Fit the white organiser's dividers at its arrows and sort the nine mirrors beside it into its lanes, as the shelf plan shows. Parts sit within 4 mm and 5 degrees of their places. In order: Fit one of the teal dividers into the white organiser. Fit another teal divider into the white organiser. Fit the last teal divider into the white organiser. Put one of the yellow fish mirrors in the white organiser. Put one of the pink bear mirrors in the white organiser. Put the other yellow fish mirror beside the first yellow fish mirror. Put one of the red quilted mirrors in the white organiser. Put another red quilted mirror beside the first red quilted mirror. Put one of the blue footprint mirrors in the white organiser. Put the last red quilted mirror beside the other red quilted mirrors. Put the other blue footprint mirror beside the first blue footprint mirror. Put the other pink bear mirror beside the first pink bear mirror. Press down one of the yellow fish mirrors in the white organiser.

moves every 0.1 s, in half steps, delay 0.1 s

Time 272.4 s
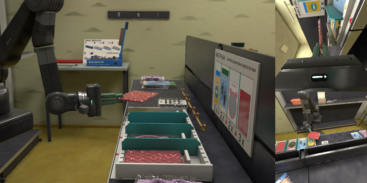C512 R489562516597499525501600500008e420473520

R500496408500538500500
R500500406500538500500
R500500408500536498500
R500502408500536498500
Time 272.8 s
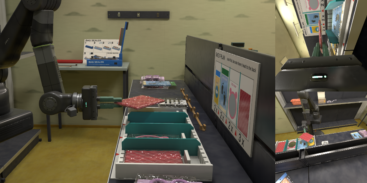C512 R489561495600500498500600500008e419473518

R500500406500538500500
R500498406500538500500
R498498408500536500500
R496502410500536500500
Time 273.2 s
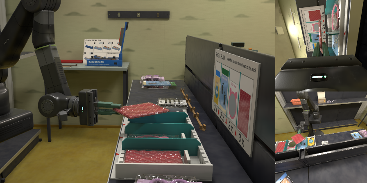C512 R489561474596500472501600500008e419474517

R496500412500538500500
R496498412498538500500
R494498413498536500500
R492500413500534500500
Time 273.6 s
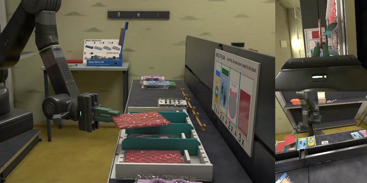C512 R488562455585500447500600500008e420476515

R493504423500530500500
R496508436500524500500
R501514450500518500500
R505518462498512500500
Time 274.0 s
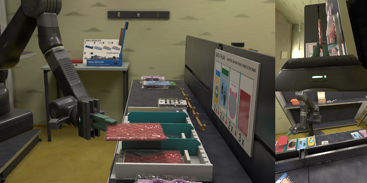C512 R487563438572500431500600500008e421480512

R504518476498508500500
R501510484
R498502494500502498500
R498498500
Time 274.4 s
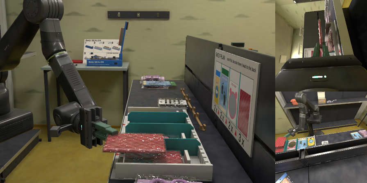C512 R488567433569500428500600500008e423483510

hold
hold
R500500504
R500504504
R500510504
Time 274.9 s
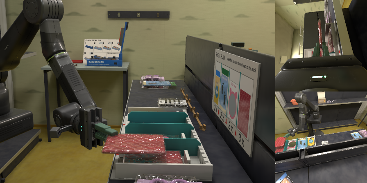C512 R488567433569500427501600500008e423484510

R498514504498500500500
R498516504
R498518504
R498516504
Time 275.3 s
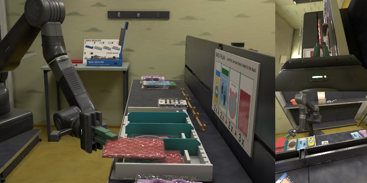C512 R488571433569499427500600500008e425487509

R498514504
R498510504
R500508502
hold
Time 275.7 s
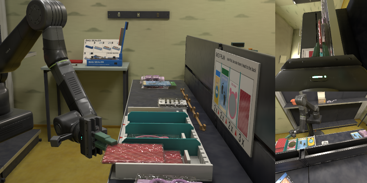C512 R488574433569500427500600500008e426489508

hold
hold
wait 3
R498496504
hold
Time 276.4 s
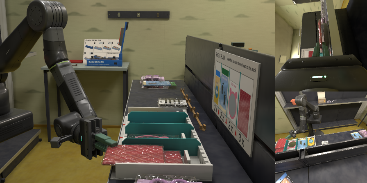C512 R488574433569499427500600500008e426489508

hold
R500498502
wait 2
R500500504
R500502504
R500504504
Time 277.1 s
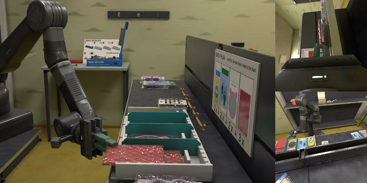C512 R488575434569499427500600500008e427490508

hold
R500502504
R498504504
R498506502
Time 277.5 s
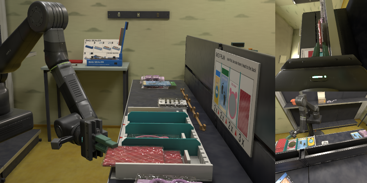C512 R488576434569499427501600500008e427490508

R498504502
R498504502
R500498502
hold
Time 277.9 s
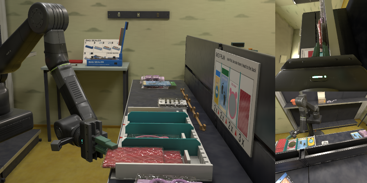C512 R488576434569499427501600500008e427491508

hold
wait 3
R498498504500500502510
hold
hold
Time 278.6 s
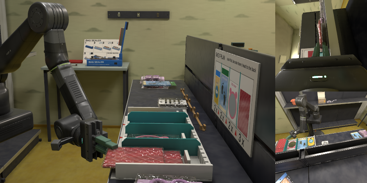C512 R488576434569500427500600500008e427490508

hold
hold
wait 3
R494498502500498500500
R488498503
